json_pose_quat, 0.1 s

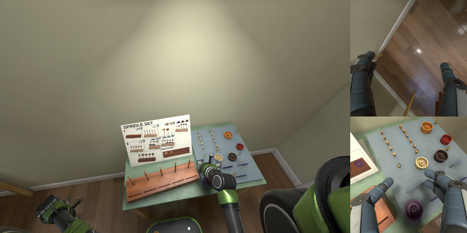R 411 -261 929, 58 -38 -72, -42 -90 14, 62, tips 0 -40 146, 12 39 147, -12 39 147. L 322 558 741, 30 29 -91, -71 -57 -42, 126, tips 0 75 145, 12 -74 147, -12 -74 147. Base. Head -9 49. Camera 108 -11 1716, 65 -10 -75, -15 -99 0
{"right": {"position": [0.411, -0.261, 0.929], "rotation": [0.145, 0.911, -0.174, 0.345], "gripper": 0.062, "thumb": [0.000, -0.040, 0.146], "index": [0.012, 0.039, 0.147], "middle": [-0.012, 0.039, 0.147]}, "left": {"position": [0.322, 0.558, 0.741], "rotation": [0.200, -0.883, 0.417, -0.075], "gripper": 0.126, "thumb": [0.000, 0.075, 0.145], "index": [0.012, -0.074, 0.147], "middle": [-0.012, -0.074, 0.147]}, "base": [0.000, 0.000, 0.000], "head": [-0.152, 0.850]}

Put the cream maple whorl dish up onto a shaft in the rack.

{"right": {"position": [0.421, -0.279, 0.923], "rotation": [0.131, 0.927, -0.211, 0.281], "gripper": 0.063, "index": [0.012, 0.040, 0.147], "middle": [-0.012, 0.040, 0.147]}}
